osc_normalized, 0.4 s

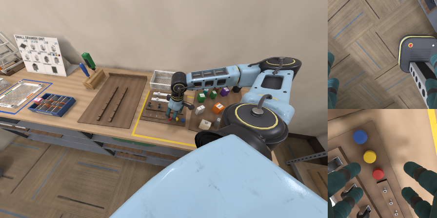R 329 -330 891, 0 0 -100, -28 96 0, 51, tips 18 -33 131, 19 33 131, -19 33 131, -19 -34 131. L 377 425 1143, 0 0 -100, 0 -100 0, 112, tips 19 66 131, 19 -66 131, -19 -66 131, -19 66 131. Base. Head -41 53. Camera 107 -50 1401, 45 -40 -80, -66 -75 0

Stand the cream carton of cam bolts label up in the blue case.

[0.000, 0.000, 0.000, 0.000, 0.000, 0.000, 0.08, 0.000, 0.000, 0.000, 0.000, 0.000, 0.000, 0.000, 0.000, 0.000, 0.000, 0.000, 0.000, 0.000, 0.000, 0.000, 0.000, 0.000, 0.000, -1.00, 0.000, 0.000, 0.000, 0.000, 0.000, 0.000, 0.000, 0.000, 0.000, 0.000, 0.000, 0.000, -0.474, -0.370, -0.001, 0.000, 0.000]
